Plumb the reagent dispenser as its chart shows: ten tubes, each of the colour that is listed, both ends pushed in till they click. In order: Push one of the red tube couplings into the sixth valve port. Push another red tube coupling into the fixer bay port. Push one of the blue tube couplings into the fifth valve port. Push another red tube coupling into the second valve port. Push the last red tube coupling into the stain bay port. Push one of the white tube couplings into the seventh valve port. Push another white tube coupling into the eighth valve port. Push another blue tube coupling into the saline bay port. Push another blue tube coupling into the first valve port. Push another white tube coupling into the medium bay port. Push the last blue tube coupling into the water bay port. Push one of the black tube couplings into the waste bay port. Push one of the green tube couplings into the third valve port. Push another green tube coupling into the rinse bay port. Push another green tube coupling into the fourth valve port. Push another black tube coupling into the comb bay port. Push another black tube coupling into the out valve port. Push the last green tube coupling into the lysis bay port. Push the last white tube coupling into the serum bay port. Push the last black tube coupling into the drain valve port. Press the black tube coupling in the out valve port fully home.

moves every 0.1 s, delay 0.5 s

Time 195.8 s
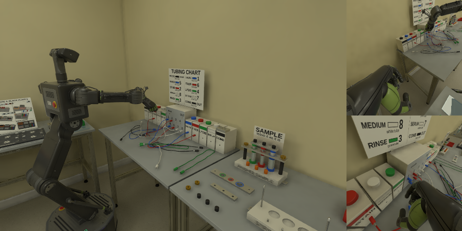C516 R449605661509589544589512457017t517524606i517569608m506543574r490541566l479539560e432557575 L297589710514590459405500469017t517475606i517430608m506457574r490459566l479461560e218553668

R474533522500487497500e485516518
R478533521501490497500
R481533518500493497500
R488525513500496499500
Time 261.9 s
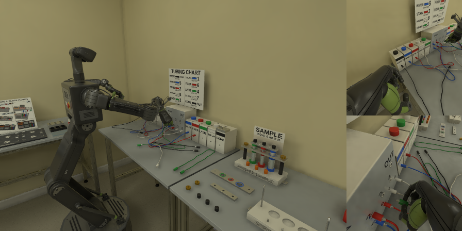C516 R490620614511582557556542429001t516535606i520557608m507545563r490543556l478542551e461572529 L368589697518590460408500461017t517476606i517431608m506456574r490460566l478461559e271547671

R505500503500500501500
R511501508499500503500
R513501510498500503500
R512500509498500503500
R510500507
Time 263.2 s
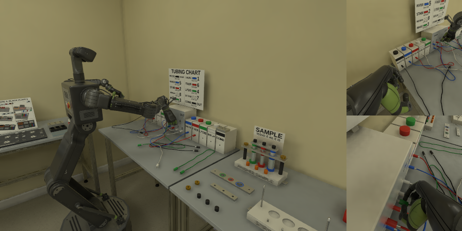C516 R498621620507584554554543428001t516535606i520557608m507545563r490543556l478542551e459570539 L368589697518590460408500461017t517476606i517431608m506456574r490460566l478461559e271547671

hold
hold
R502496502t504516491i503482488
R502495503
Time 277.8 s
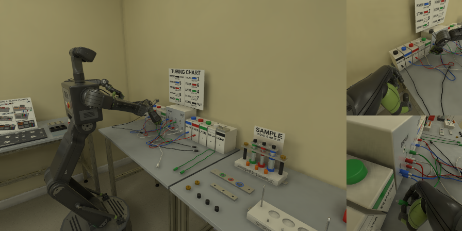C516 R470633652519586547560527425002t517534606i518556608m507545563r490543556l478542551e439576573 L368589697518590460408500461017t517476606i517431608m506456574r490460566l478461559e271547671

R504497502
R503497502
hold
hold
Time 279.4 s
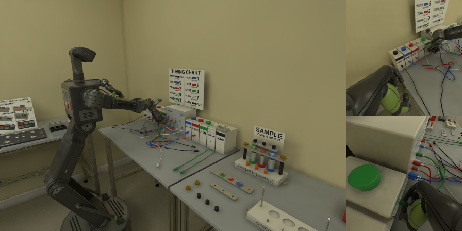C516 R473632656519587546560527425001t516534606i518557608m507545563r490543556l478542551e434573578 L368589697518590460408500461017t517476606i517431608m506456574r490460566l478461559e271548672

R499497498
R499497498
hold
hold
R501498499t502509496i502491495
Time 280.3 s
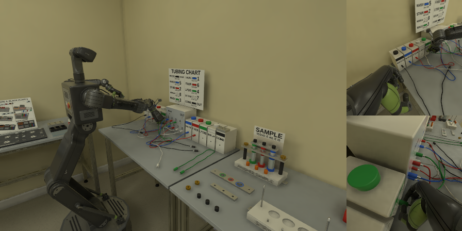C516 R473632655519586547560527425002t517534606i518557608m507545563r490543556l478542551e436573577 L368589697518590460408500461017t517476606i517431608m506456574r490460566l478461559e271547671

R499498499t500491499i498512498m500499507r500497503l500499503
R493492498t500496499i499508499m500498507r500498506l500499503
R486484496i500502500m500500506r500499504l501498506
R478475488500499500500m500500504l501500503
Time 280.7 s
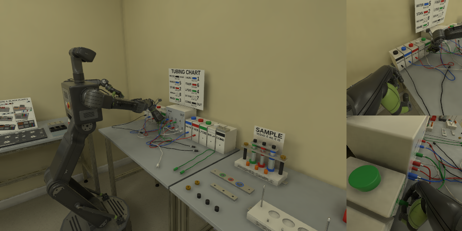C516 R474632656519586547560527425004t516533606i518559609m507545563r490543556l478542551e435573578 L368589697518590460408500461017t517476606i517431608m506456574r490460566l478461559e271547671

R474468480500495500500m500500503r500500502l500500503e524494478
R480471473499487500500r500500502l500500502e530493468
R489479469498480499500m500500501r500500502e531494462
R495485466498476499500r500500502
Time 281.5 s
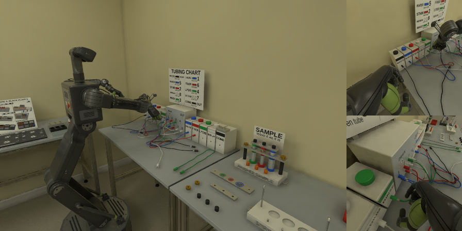C516 R462617646512587549573526436017t517524607i517570608m507543574r490540563l478539558e449570563 L368589697518590459408500461017t517476606i517431608m506456574r490460566l478461559e271547671

R501494467499474498500e512490451
R502495467499475498500e509488449
R504496467500475498500
R505497468500475499500
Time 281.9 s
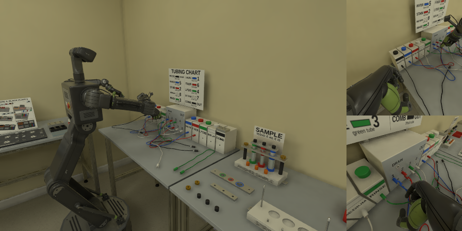C516 R461613633497587549590523464017t517524607i517570608m507544574r490540565l479539559e459568542 L368589697518590460408500461017t517476606i517431608m506456574r490460566l478461559e271547671

R506497468500474499500
R506497468501474498500
R505499467501474498500
R505500467501474498500
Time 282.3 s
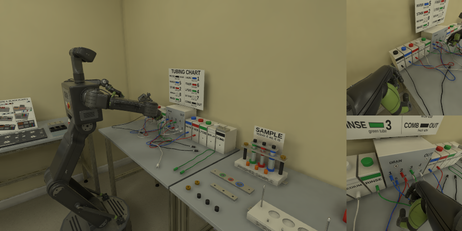C516 R461612619482588544598519500017t517524607i517570608m507544574r490540566l479539559e463564520 L368589697518590460408500461017t517476606i517431608m506456574r490460566l478461559e271547671

R505500468501475498500
R506500468501475499500
R506500468502474499500
R506500468502474498500
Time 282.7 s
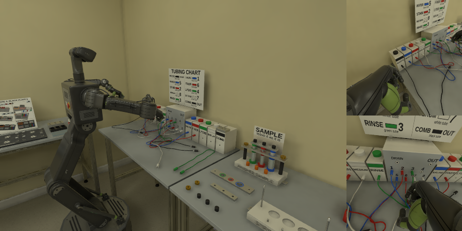C516 R463611605469589535591517537017t517524607i517570608m507544574r490540566l479539559e461561499 L368589697518590460408500461017t517476606i517431608m506456574r490460566l478461559e271547671

R505501468502474498500
R504502468502474499500
R505502469502474499500
R506502469502474499500
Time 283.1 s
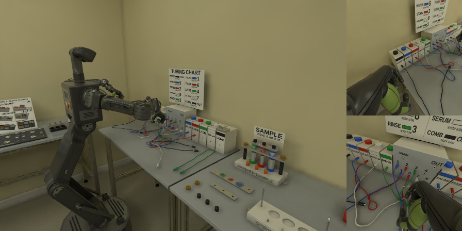C516 R465611591460589522571514569017t517524607i517570608m507544574r490540566l479539559e456558486 L368589697518590460408500461017t517476606i517431608m506456574r490460566l478461559e271547672

R506502470502474500500
R505502469502474500500e502500503
R505503469502473500500e503500505
R505503469502473500500
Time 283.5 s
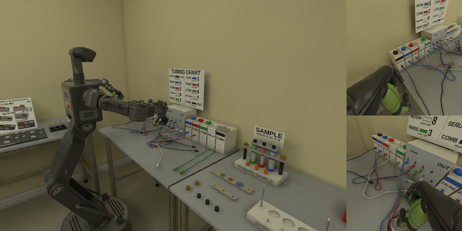C516 R468612577456589509541510591017t517524607i517570608m507544574r490540566l479539559e452558480 L368589697518590460408500461017t517476606i517431608m506456574r490460566l478461559e271547672

R504505469502474500500
R505505469502474500500
R505504470502474501500
R505504470502474501500
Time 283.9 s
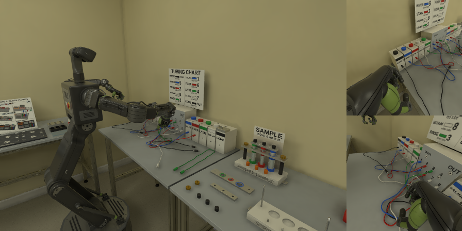C516 R471614561456590493498507600017t517524607i517570608m507544574r490540566l479539559e453558480 L369589697518590460408500461017t517476606i517431608m506456574r490460566l478461559e271548672

R505505470501475501500
R503505471501475501500
R503505473501477501500
R503504477500486500500
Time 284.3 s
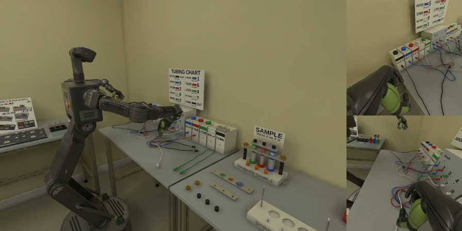C516 R473616549460590482465503594017t517524607i517570608m507544574r490540566l479539559e454560484 L369589697518590460408500461017t517476606i517431608m506456574r490460566l478461559e271548672

R502503481499495500500
R501501488
hold
hold
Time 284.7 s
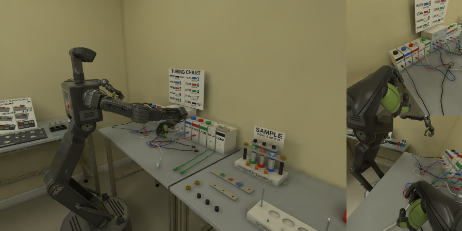C516 R475618536467590471433500574017t517524607i517570608m507544574r490540566l479539559e456562487 L369589697518590460408500461017t517476606i517431608m506456574r490460566l478461559e271548672

hold
R499499500
B500499500
B500494500
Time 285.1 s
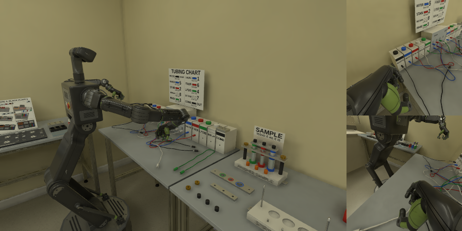C516 R477619530470590468427500569017t517524607i517570608m507544574r490540566l479539559e455562486 L368589697518590460408500461017t517476606i517431608m506456574r490460566l478461559e271548672

B500484500
B500472500
R503502495501500500500 B500461501
B501452501
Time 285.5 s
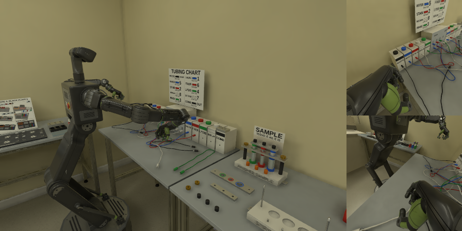C516 R477619530470590468427500569017t517524607i517570608m507544574r490540566l479539559e455562486 L369589697517590460408500461017t517476606i517431608m506456574r490460566l478461559e271548671

B501446501
B500443500
R498498501 B500441500
B500443501
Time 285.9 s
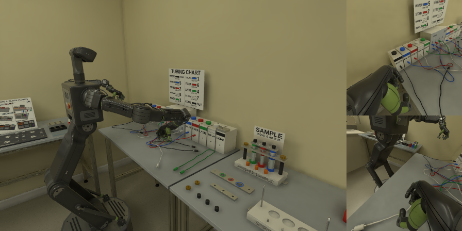C516 R481619524470590467427501569017t517524607i517570608m507544574r490540566l479539559e462562478 L373590691518590459408500461017t517476606i517431608m506456574r490460566l478461559e278548663

B501447501
B501453501
B500461500
B500472500
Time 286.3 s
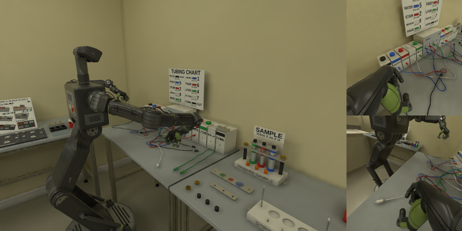C516 R497620505470590468427500568017t517524607i517570608m507544574r490540566l479539559e478562459 L389589671517590460408500461017t517476606i517431608m506456574r490460566l478461559e293548644

L496500502500500500500 B500483500
hold
hold
hold
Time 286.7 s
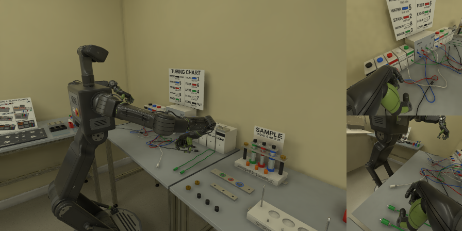C516 R511620487470590468427500568017t517524607i517570608m507544574r490540566l479539559e491562443 L403589654517590460408500460017t517476606i517431608m506456574r490460566l478461559e306548627

hold
hold
hold
hold
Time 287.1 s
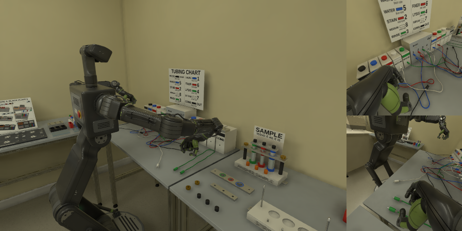C516 R515619483470590468427500568017t517524607i517570608m507544574r490540566l479539559e494562439 L406589649517590460408500460017t517476606i517431608m506456574r490460566l478461559e308548624

hold
hold
R502506502
R504515503
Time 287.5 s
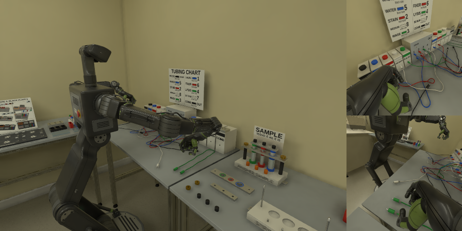C516 R515619483470590468427500568017t517524607i517570608m507544574r490540566l479539559e494562439 L406589650517590460408500460017t517476606i517431608m506456574r490460566l478461559e308548624

R502525500
R498531496
R495526494
R495516494
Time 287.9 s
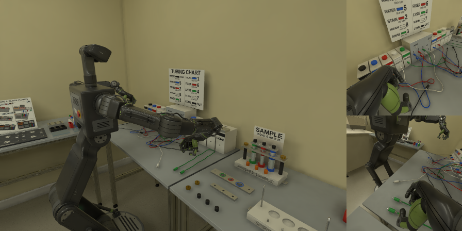C516 R515619483470590468427500568017t517524607i517570608m507544574r490540566l479539559e494562440 L406589650517590460408500460017t517476606i517431608m506456574r490460566l478461559e308548624

R496507496
hold
hold
hold
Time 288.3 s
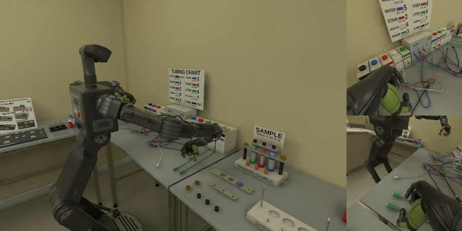C516 R515631483470590468427500568017t517524607i517570608m507544574r490540566l479539559e494567443 L406589650517590460408500460017t517476606i517431608m506456574r490460566l478461559e308548624

hold
R497504496503501503500t501504500i500496500
R494510493505501505500t501504499i501496499
R492513491506501506500t501504500i501497500
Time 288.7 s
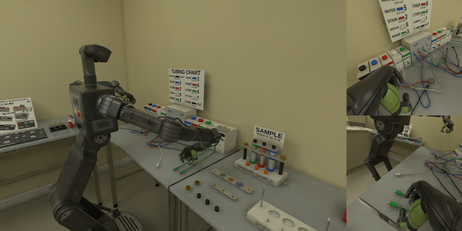C516 R514634482470590468427500568017t517524607i517570608m507544574r490540566l479539559e494567442 L406589650517590460408500460017t517476606i517431608m506456574r490460566l478461559e308548624

R492513492505501505500t500504498i501495498m500500499r500500499l500500499
R492514493503501503500t500501500i500499500m500500501r500500501l500499500
R493514495501500501500t500501499i500496499m500500499r500500499
R494511496t500498501i499502501m500500501r500500501l500500501
R496506498
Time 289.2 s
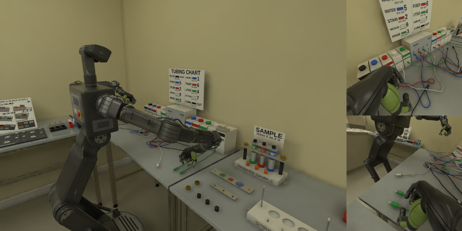C516 R512637481465590472428493569012t517528606i518566607m507544574r490540566l479539559e493570441 L406589650517590460408500460017t517476606i517431608m506456574r490460566l478461559e308548624

R498502499t500499501
R499500499
hold
hold
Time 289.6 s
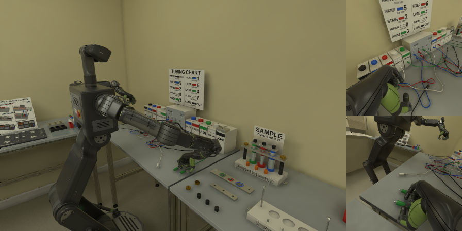C516 R509643478462589476429488569008t517530605i518563607m507543573r490540566l479539559e492572441 L406589650517590460408500460017t517476606i517431608m506456574r490460566l478461559e308548624

Rt500505500i501495500
hold
Ri501495500
Ri500495500
R499499500i500495500
Rt500498500i500499499
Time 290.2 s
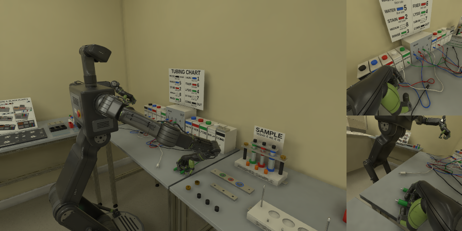C516 R509644478462589476429488569010t518529606i517565608m507543574r490540566l479539560e492572441 L406589650517590460408500460017t517476606i517431608m506456574r490460566l478461559e308548624

Rt500503498i501496497m500500497r500500497l500500498
Rt501508495i502493495l501500497
Rt501508496i501494497m500500497r500500497
Rt501507498i501493498m500500497r500500497l501501497
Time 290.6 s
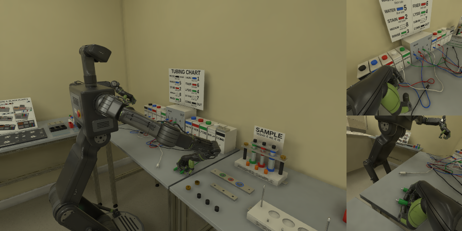C516 R509644478462589476429488569003t518534606i518559608m507543574r490540566l479539560e491572441 L406589650517590460408500460017t517476606i517431608m506456574r490460566l478461559e308548624

Rt500504499i500496499m500500497r500500497
Rm500500497r500500497l500500498
Rm500500497r500500497l500500498
Rm500500497l500500498
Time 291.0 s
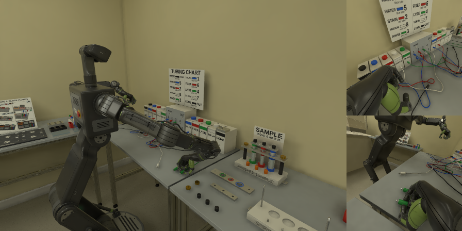C516 R509644478462589476429488569002t518534605i519558607m507544572r490540564l479539558e491573441 L406589650517590460408500460017t517476606i517431608m506456574r490460566l478461559e308548624

Rm500500497r500501497l500501498
hold
Rm500501498l500501498
Rm500501498r500501499
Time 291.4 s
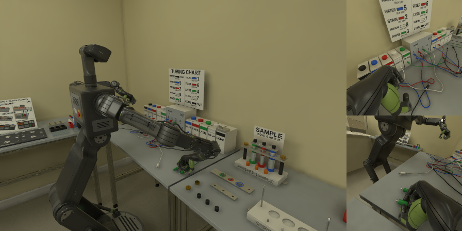C516 R509644478462589476429488569001t518534606i518558608m507544568r490540560l479540555e491572441 L406589650517590460408500460017t517476606i517431608m506456574r490460566l478461559e308548624

hold
hold
R496490497500501500500t500506497i501494497r499501499l500501500
R491479495499504499500
R482467496497508498500t500507497i501492497
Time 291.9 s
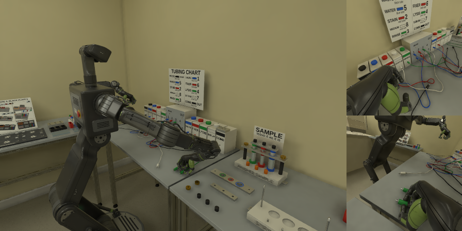C516 R509644478462589476429488569002t518534606i518558608m507545563r490542557l478541551e491572441 L406589650517590460408500460017t517476606i517431608m506456574r490460566l478461559e308548624

R473460501496512498500
R465463510496515498500t501508496i502492495r500501500
R461471520497517498500t501510495i502490494
R460478528497518498500t501512494i502489493
R460482532497518498500t501513493i502488492
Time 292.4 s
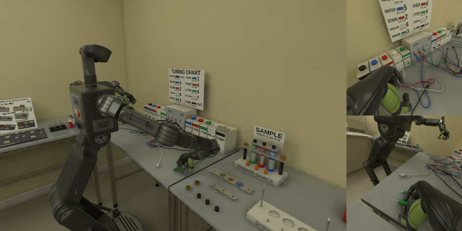C516 R506639477462589476431490572002t518534606i518558608m507545563r490542556l478542551e489567432 L406589650517590460408500460017t517476606i517431608m506456574r490460566l478461559e308548624

R461486535498518499500t501515492i503486491
R462488536500517499500t502516491i502485490
R462492537501515500500t503517490
R462495539501513500500
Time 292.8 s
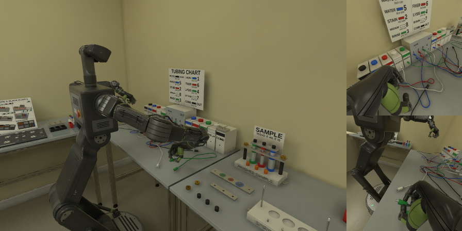C516 R491624483460590480449497586002t518534606i518557608m507545563r490543556l478542551e481556420 L406589650517590460408500460017t517476606i517431608m506456574r490460566l478461559e309548624

R462497541500511500500
R462497542500510500500e516513518
R462497542501508500500
R461497541501507500500
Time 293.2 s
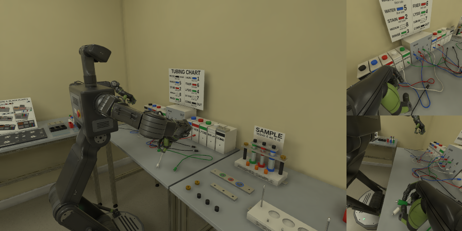C516 R474619498458590487472500596001t517534606i519557608m507545563r490543556l478542551e478553417 L406589650517590460408500460017t517476606i517431608m506456574r490460566l478461559e309548624

R460498541501507500500
R461498542501507500500
R463496541500509500500
R466494539500513500500
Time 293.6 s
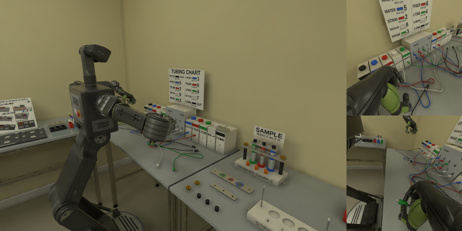C516 R458618517457590494487501599001t517534606i518557608m507545563r490543556l478542551e485559425 L406589650517590460408500460017t517476606i517431608m506456574r490460566l478461559e309548624

R475492538501518500500
R484490536501522500500
R496488530499525500500e499521544
R507487524498527501500
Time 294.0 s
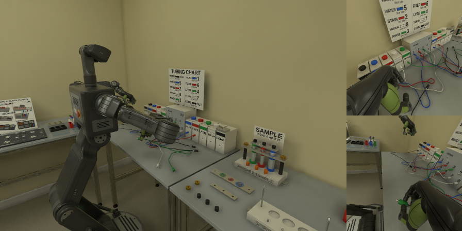C516 R441617535456590498496500600001t518534606i518557608m507545563r490543556l478542551e493572445 L406589650517590460408500460017t517476606i517431608m506456574r490460566l478461559e309548624

R514488518498527501500
R518489514497526502500
R521490512496525502500
R523490510496525502500t502515492i503486491
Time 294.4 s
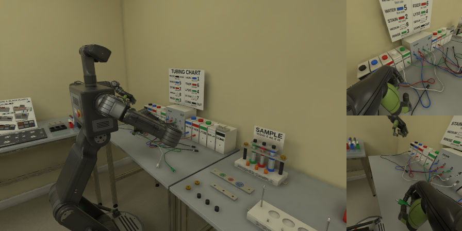C516 R431614552457590510524501597002t518534606i518557608m507545563r490543556l478542551e494584466 L406589650517590460408500460017t517476606i517431608m506456574r490460566l478461559e308548624

R523491509497526503500t502516491i503485490
R523492509497526503500t502515492i503486491r500500499e498498522
R523492510497525504500t502516491i503485490e498497523
R523492511497525504500e497499522
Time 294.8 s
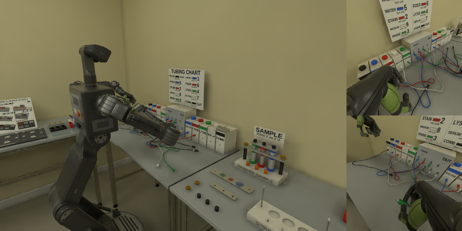C516 R438609561461589522559506580002t518534606i518557608m507545563r490543556l478542551e493588478 L406589650517590460408500460017t517476606i517431608m506456574r490460566l478461559e308548624

R522495511498525505500t502512493i502488492m500501499l500500499e497497521
R522496511498525505500t502513493i502487492e502488519
R522498512498525506500t502512493i501488492e505481518
R523498514499525506500t501508496i497492495e505478517
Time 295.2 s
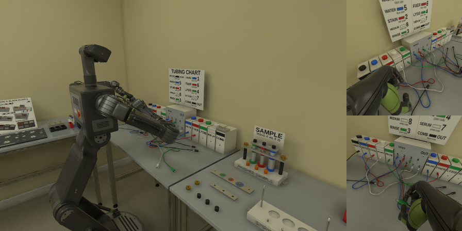C516 R448605567467589532585513552002t518534606i519557608m507545563r490543556l478542551e492587487 L406589650517590460408500460017t517476606i517431608m506456574r490460566l478461559e308548624

R522500515500525506500t502508496e504479516
R522502516501525506500t502510495i502491494e502482516
R523504518502524506500t501507497i501493496e497491516
R524505520502524506500e493500517
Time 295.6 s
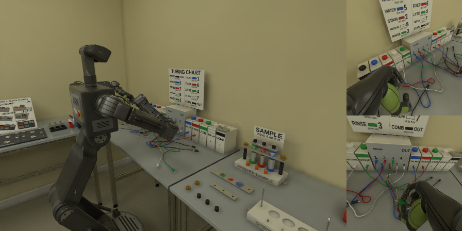C516 R458603573474588540596521516002t518534606i522557609m507546562r490543555l478542550e492583495 L406589650517590460408500460017t517476606i517431608m506456574r490460566l478461559e308548624

R525508521502524506500t501508496i502492495
R526512522503523505500i501493496
R528515524503523504500i501492495
R530518524503522503500t501510495i502490494
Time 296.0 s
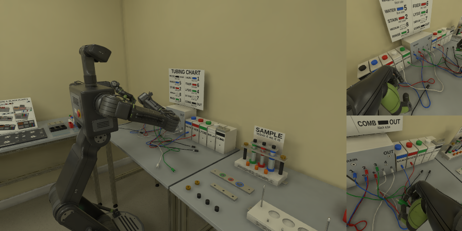C516 R469604580482586548593531480002t518534606i518557608m507546562r490543555l478542550e493576501 L406589650517590460408500460017t517476606i517431608m506456574r490460566l478461559e308548624

R531520524502520501500t501512494i502489493e487500522
R531520522501517500500t502513493i503488492
R524515517501512500500t502515492i503486491
R515509511501508499500t502516491i503485490
